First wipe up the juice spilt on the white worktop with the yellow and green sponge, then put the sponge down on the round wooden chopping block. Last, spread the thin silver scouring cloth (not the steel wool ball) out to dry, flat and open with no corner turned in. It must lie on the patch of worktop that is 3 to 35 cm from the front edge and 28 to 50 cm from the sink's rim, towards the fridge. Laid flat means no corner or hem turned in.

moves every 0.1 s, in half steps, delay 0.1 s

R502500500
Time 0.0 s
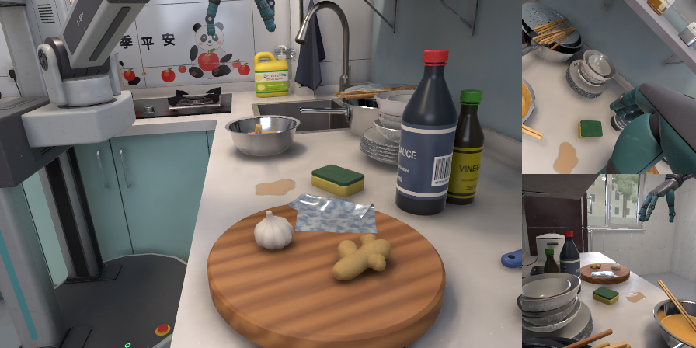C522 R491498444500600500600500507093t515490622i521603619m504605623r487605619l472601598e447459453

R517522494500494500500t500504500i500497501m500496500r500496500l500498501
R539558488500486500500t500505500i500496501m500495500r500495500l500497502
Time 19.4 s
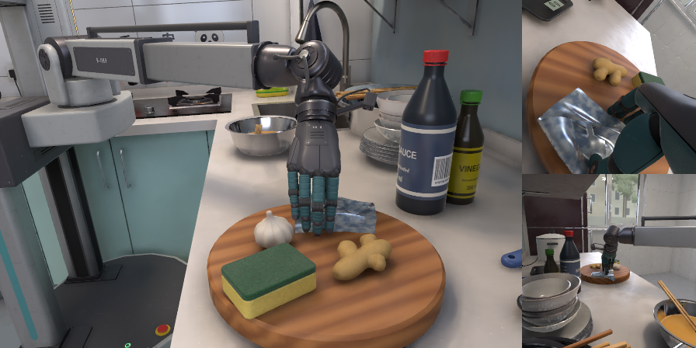C522 R522567381499600503486503401055t516525621i521591622m504599623r488596620l472595602e503515422

R503506510t500499500i500497500m500488500r500493500l500494502
R503506510t498465505i500509499m500498500r500498500l500498501
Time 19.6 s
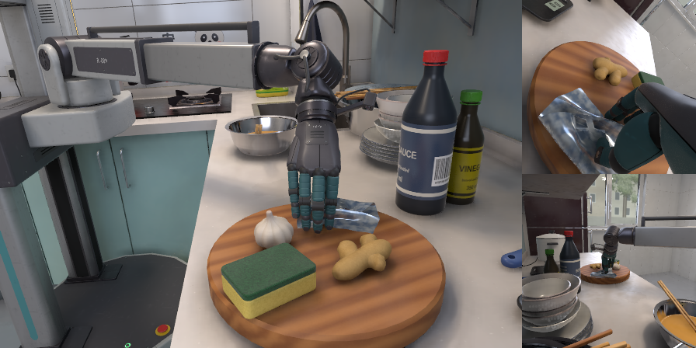C522 R523567382499600503486503401036t517537617i521583623m504594623r488595620l472594602e503515423

R503506510t498464504i500511498m500502500r500502500l500501500
R503506510t499471502m500503500
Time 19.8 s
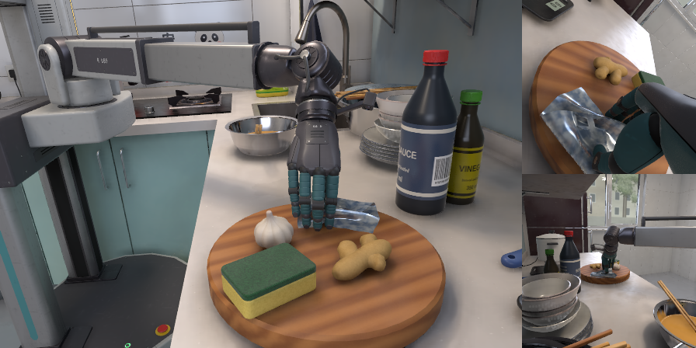C522 R523567383499600503486503401055t515521622i521588623m504593623r488592620l472592603e503515424

R503506508t500482499m500502500l500502499
R503506508t500490500m500501501
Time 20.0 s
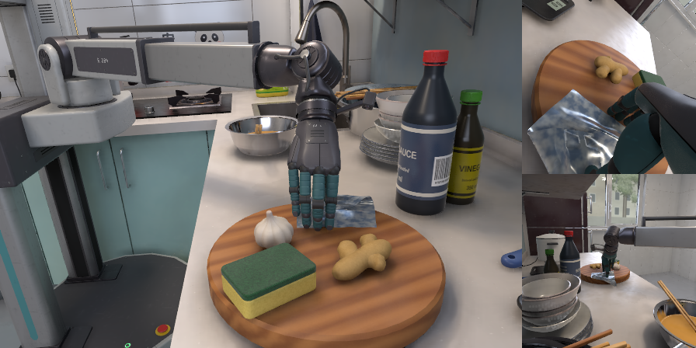C522 R523567384499600503486503401077t515503622i521594622m504596622r488595620l472593603e503515425

R503506510t500497500
R503504510t500502500
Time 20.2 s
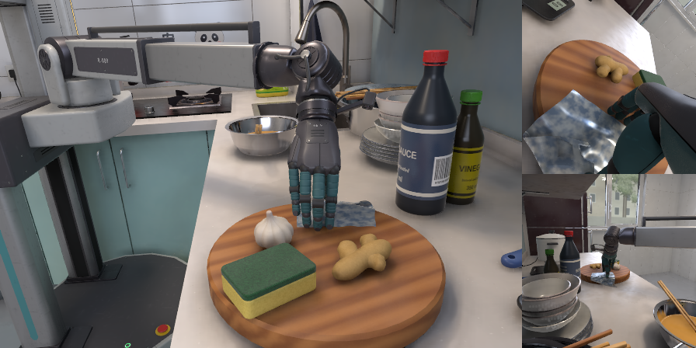C522 R523567384499600503486503401084t515497622i521594622m504598622r488595620l472594602e503515425

R503506508m500496501
R501506506m501494501
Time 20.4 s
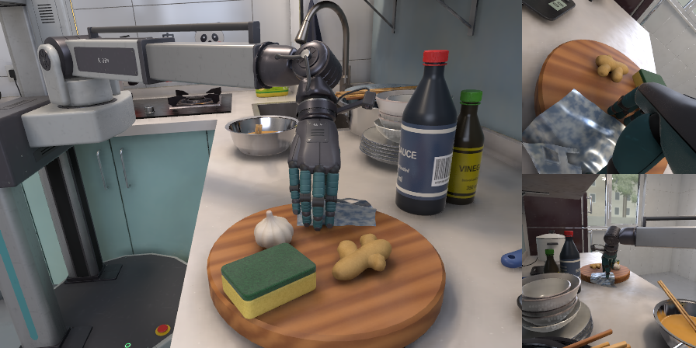C522 R523567385499600503486502401084t515499622i521594622m504600623r488595620l472594602e503515426

Rm501493501
Rm500491501
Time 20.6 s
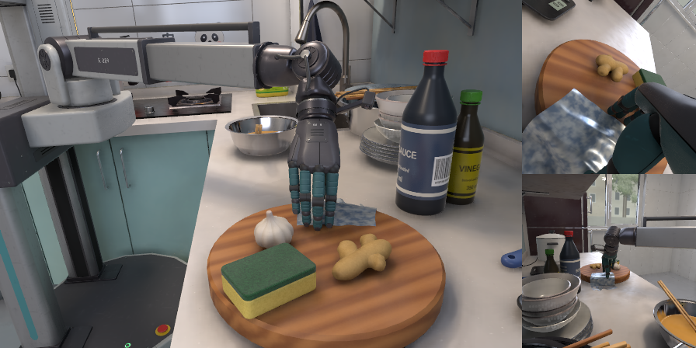C522 R523567385499600502486502401083t515500622i521594622m504601623r488595620l472594602e503515427

Rm500490500
R502502504m500489500
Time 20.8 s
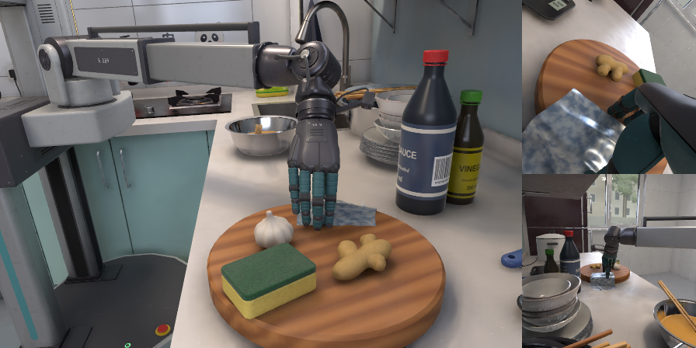C522 R523567385499600502486502401082t515500622i521594622m504600623r488595620l472594602e503515427

R503488506m500489500
R505472509t500502500i500498500m500496500r500499500l500499501
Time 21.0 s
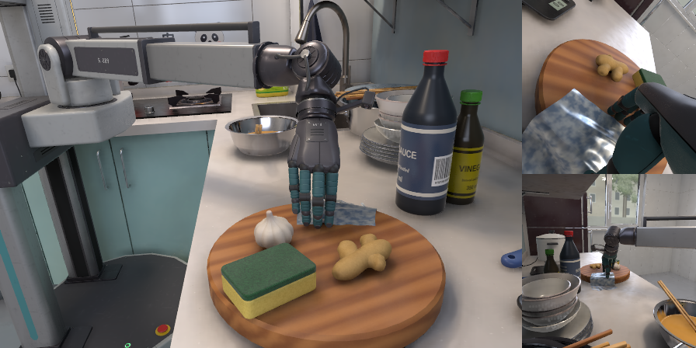C522 R523567386499600503486503401079t515500622i521594622m504593623r488595620l472594602e503515427

R509474531506500499500t500505500i500495501m500499500r500495500l500496502
R514488555510500499500t500508500i500492501m500498500r500492500l500493503
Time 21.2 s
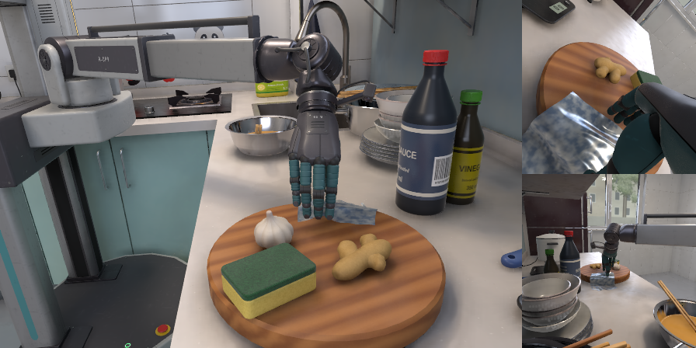C522 R524563387499600504486504401076t515501622i521593622m504590623r488595620l472594602e503513427

R518498570514500498500t500510500i500490501m500494500r500490500l500491503
R520502574514500498500t500510500r500489500l500491503
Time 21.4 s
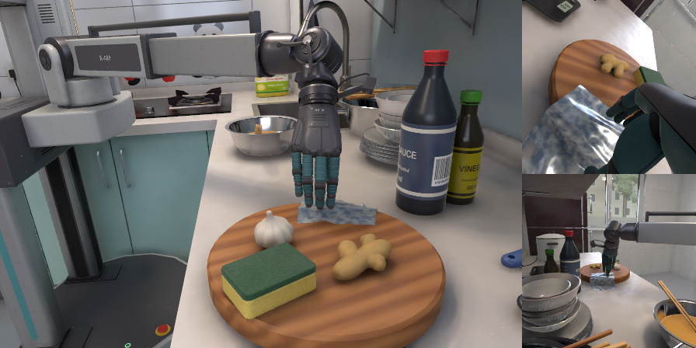C522 R525563394500600508486508401068t515506622i521588623m504589623r488590620l472589604e504511431

R519510566512500499500t500508500i500494500m500495500r500496500l500496501
R514518553510500499500i500496500m500495500r500496500l500498501
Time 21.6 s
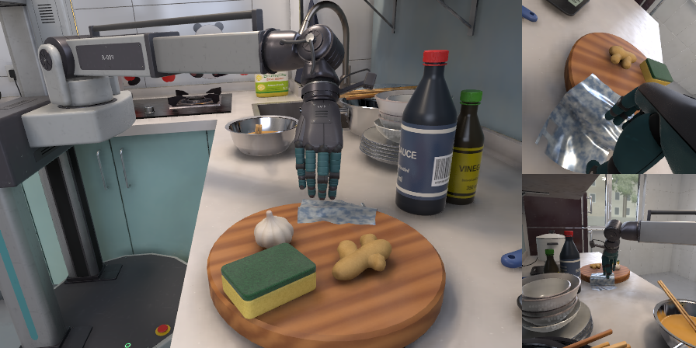C522 R527563402501599513486513402057t515512622i521583623m504585623r488583620l472584606e505510436

R509530531t500498500m500495500l500499500
R503538510t500499500
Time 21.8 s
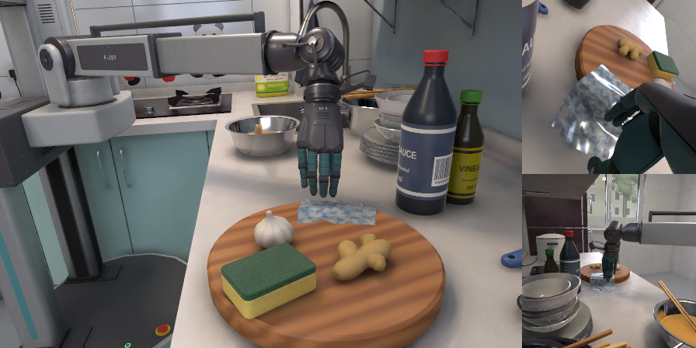C522 R528566408501599516486516402052t515515622i521581623m504582623r488582620l472583606e506511440

R500526502502500502500m499500500
R500508500t500506500i500496500m500499500
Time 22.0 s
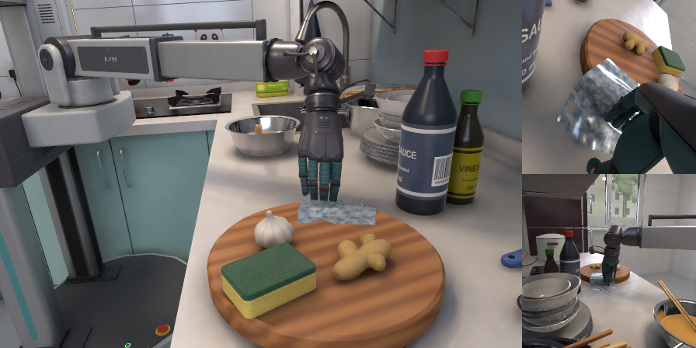C522 R529570408501599516486516402052t515513622i521580623m504580623r488581620l472582606e507514440

Rt499500500i501500500l500503499
Rt500501500i500499500m500499500l500501500
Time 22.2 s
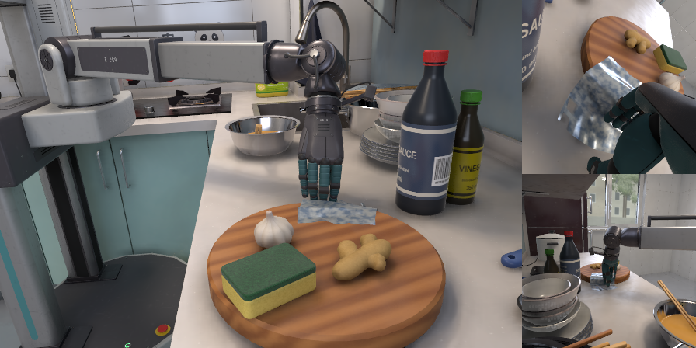C522 R529570408500599517486517402049t515515622i521578623m504580623r488581620l472582606e507515440

Ri500502500l500499500
hold
